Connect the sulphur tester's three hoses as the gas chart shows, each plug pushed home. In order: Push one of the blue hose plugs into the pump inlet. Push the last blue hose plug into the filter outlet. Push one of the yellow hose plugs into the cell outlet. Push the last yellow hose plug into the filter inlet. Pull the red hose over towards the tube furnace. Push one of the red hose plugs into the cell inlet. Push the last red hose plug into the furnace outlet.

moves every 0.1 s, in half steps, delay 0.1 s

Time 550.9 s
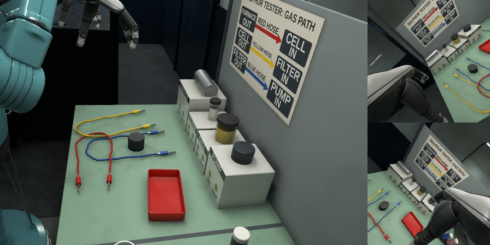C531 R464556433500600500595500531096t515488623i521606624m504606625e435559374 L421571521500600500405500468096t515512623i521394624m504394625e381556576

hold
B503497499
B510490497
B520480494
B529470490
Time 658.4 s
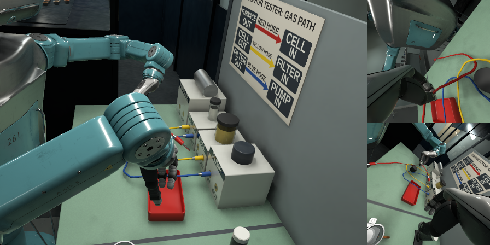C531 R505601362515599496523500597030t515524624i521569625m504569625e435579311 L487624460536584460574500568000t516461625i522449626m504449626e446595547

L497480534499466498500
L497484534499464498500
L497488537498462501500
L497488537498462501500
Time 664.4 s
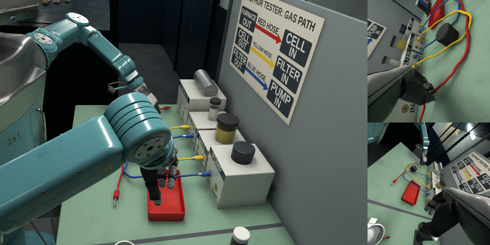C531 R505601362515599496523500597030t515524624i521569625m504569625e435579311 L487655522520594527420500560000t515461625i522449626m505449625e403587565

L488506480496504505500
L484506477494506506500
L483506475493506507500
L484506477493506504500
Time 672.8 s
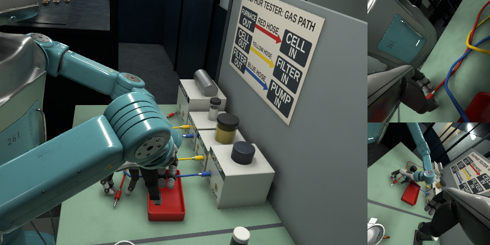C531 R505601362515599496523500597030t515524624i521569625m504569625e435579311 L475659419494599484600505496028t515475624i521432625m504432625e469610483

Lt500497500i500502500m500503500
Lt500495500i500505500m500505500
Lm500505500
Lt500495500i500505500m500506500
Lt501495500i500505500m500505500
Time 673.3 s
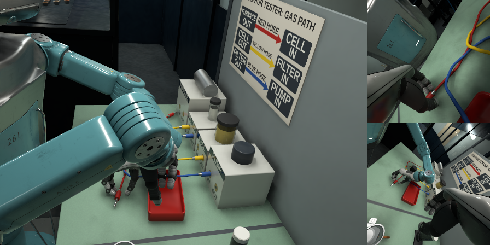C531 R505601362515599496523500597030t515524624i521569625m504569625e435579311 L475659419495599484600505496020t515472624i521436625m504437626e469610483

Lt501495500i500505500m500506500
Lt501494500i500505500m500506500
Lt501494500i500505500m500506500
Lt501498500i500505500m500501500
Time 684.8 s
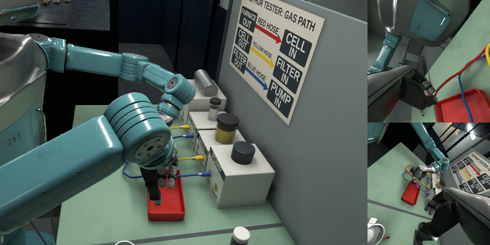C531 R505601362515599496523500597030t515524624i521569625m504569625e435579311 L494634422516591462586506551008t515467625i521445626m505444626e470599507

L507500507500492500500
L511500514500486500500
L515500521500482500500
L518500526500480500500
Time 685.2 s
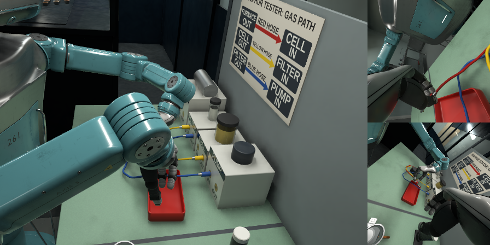C531 R505601362515599496523500597030t515524624i521569625m504569625e435579311 L496634425520591464581506558008t515467625i521445626m505444626e469600510

L522500529501476502500
L523500530501474502500
L523500533503472501500
L522502536503470501500
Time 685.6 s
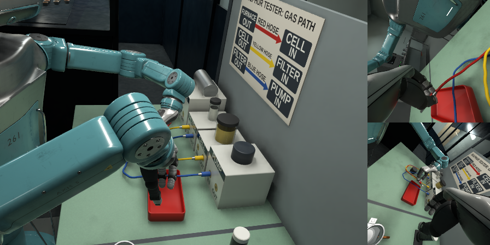C531 R505601362515599496523500597030t515524624i521569625m504569625e435579311 L501634431525592469569506572008t515467625i521445626m505444626e466600517

L523502538501468502500e484490540
L522502540501468502500
L522500540501468502500
L521504541502468503500
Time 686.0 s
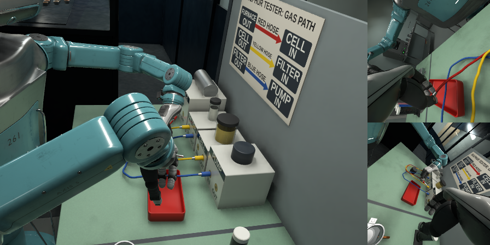C531 R505601362515599496523500597030t515524624i521569625m504569625e435579311 L506635440531592476550505586008t515467625i521445626m505444626e463598525

L516506542503466505500
L514508543503466505500
L512512542502466508500
L512516542502468508500
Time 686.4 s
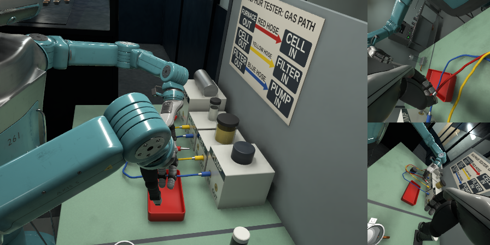C531 R505601362515599496523500597030t515524624i521569625m504569625e435579311 L509636449531594486527505596008t515467625i521445626m505444626e459597532

L512520542502470508500
L512520542501472509500
L512522539501472509500e484496519
L516522537501474509500
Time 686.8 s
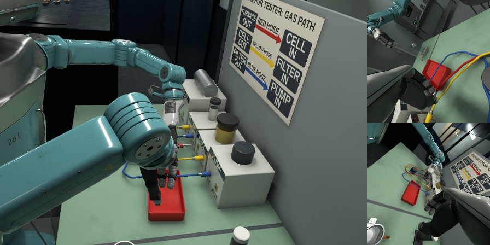C531 R505601362515599496523500597030t515524624i521569625m504569625e435579311 L512641458527596493506505600008t515467625i521445626m505444626e455597537

L516524535499478510500
L515532533496480509500
L515532528495484508500
L514528522497486507500
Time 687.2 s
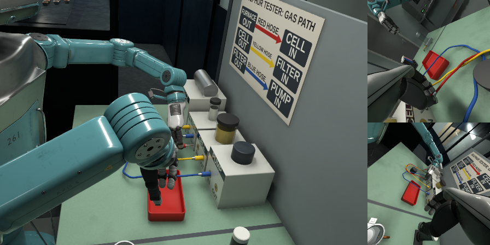C531 R505601362515599496523500597030t515524624i521569625m504569625e435579311 L515647465522597495491507599008t515467625i521445626m505444626e452599539

L508516514
L503506505
hold
hold
hold
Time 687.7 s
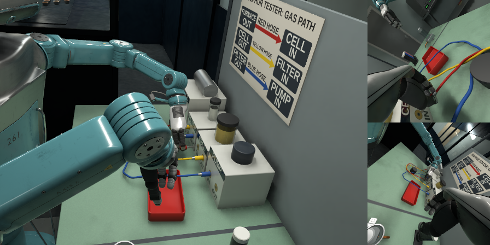C531 R505601362515599496523500597030t515524624i521569625m504569625e435579311 L516649467520598495487508599008t515467625i521445626m505444626e452600539

L506500499
L511500498
L513500499
L513500499498500501500
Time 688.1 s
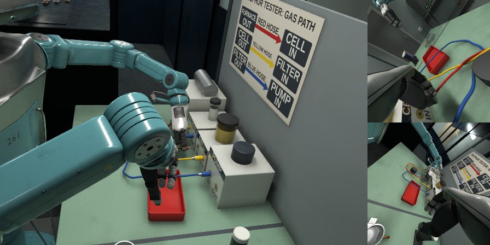C531 R505601362515599496523500597030t515524624i521569625m504569625e435579311 L518649466520598495488508599008t515467625i521445626m505444626e453600538

L509500499
hold
hold
hold
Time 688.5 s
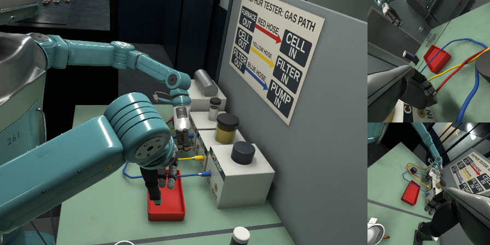C531 R505601362515599496523500597030t515524624i521569625m504569625e435579311 L519649466520598494488508599008t515467625i521445626m505444626e454601538

L504500502
L508500502
L511498503
L509498504
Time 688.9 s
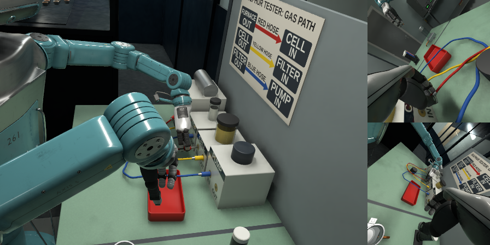C531 R505601362515599496523500597030t515524624i521569625m504569625e435579311 L520649467520598494487508599008t515467625i521445626m505444626e454601537

L505500501
hold
hold
hold
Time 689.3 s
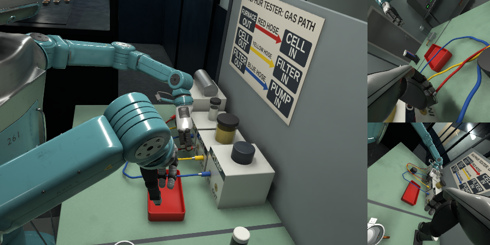C531 R505601362515599496523500597030t515524624i521569625m504569625e435579311 L521649467520598494488508599008t515467625i521445626m505444626e454601537

L505498501
L508498502
L511498503
L514500503t500487496i499507497m500506497
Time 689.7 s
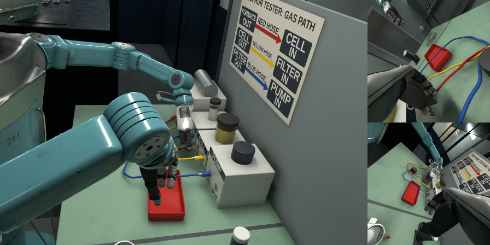C531 R504601362515599496523500597030t515524624i521569625m504569625e435579311 L521649467520598494488508599007t516467625i521445626m505445626e455601536

L512500504t500485496i499508497
Li499509497
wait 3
L509500504502500499500
L509500506500502500500
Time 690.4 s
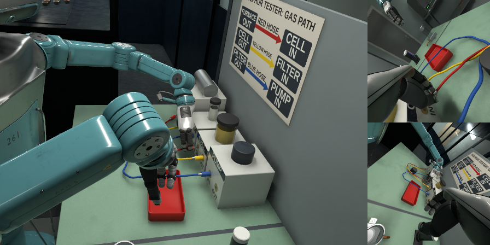C531 R504601362515599496523500597030t515524624i521569625m504569625e435579311 L522649467519598494488508599006t517466625i521444626m504445626e455601535

L509500506498504501500
L509500506499504503500
L509500506501504502500
L508500505501504502500
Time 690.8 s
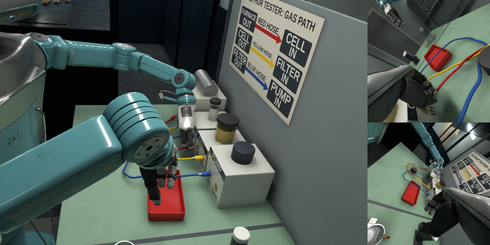C531 R504601362515599496523500597030t515524624i521569625m504569625e435579311 L522649468517598493491508599006t517466625i521444626m504445626e456601534

Lt498487495i499510496
hold
hold
hold
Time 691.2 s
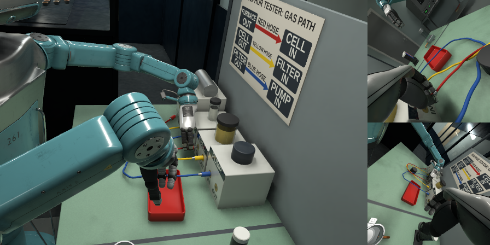C531 R505601362515599496523500597030t515524624i521569625m504569625e435579311 L522649468516598493493508599006t517467625i521445626m504445626e457601534

hold
L507500503t499482494i499511495m500507497
L509500504t499481494i499512495
L512500504
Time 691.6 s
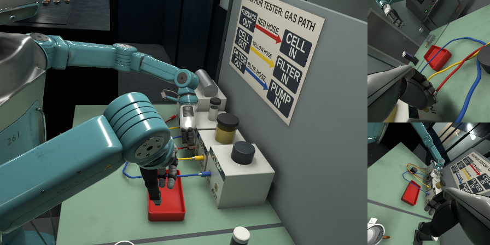C531 R504601362515599496523500597030t515524624i521569625m504569625e435579311 L523649468516598493492508599006t516466625i521445625m504445626e457601533

L515502505
L518502506
L520502506
L521502508
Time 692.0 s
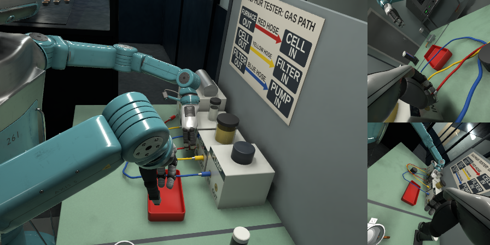C531 R504600361516599496523500597030t515524624i521569625m504569625e435579311 L524648468515599493493508599006t518466625i522444626m504445626e458601532

L523504507
L519504507t499481493
hold
hold
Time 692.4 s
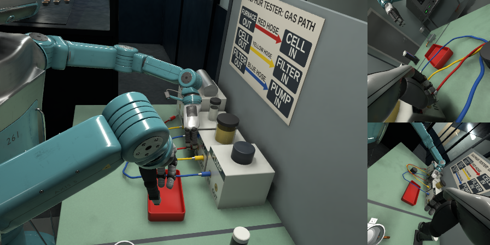C531 R504601361515599496523500597030t515524624i521569625m504569625e435579311 L526648469516598493493508599005t518465625i522444626m504445626e458601531

hold
L512504504
L515504505
L518504506
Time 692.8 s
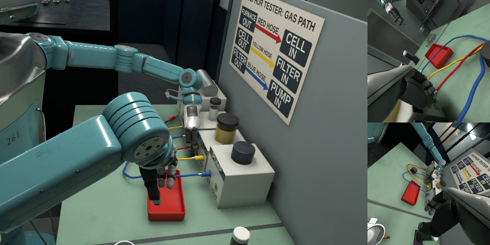C531 R504601362516599496523500597030t515524624i521569625m504569625e435579311 L526648469516599493493508599005t518465625i522444626m504445626e459601531

L520504506
L519504507
L519504507
hold
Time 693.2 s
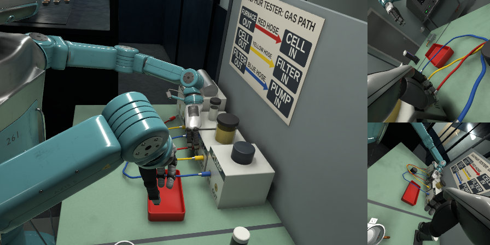C531 R504600361516599496523500597030t515524624i521569625m504569625e435579311 L527648469515599493493508599005t519465625i522444626m504445626e459602530

hold
L513504506e501494502
L508504505
L502504503
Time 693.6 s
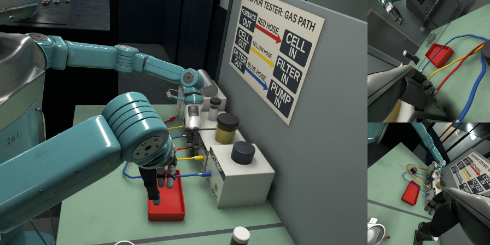C531 R504601361515599496523500597030t515524624i521569625m504569625e435579311 L527648469516599493493508599005t519465625i522444626m504445626e459601530

L498504501
L496504500
L493504500
L493504500
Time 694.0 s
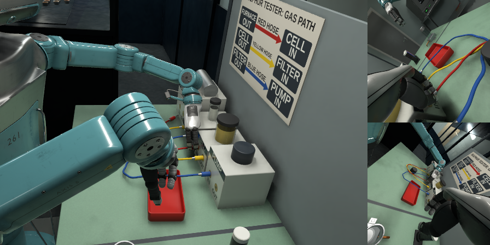C531 R505601362515599496523500597030t515524624i521569625m504569625e435579311 L526648469517598493492508599005t517465624i522444626m504445626e458601532

hold
Lt500488496i499508497m501506497
Lt499493498i499505498m501504498
hold
Lt500493498i500504499m500503499
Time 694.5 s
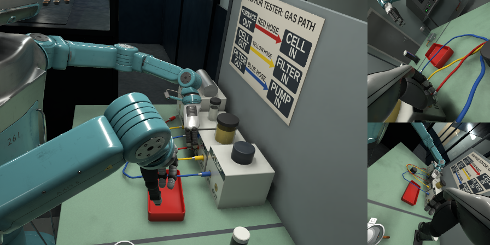C531 R505601362515599496523500597030t515524624i521569625m504569625e435579311 L526648469517598493492508599006t515466625i521445625m504445626e458601532

Lt500499499i500497500m500497499
Lt500505500i500491500m500491500
Lt500507500i500488500m500491500
Lt500507500m500491500
Lt500504500
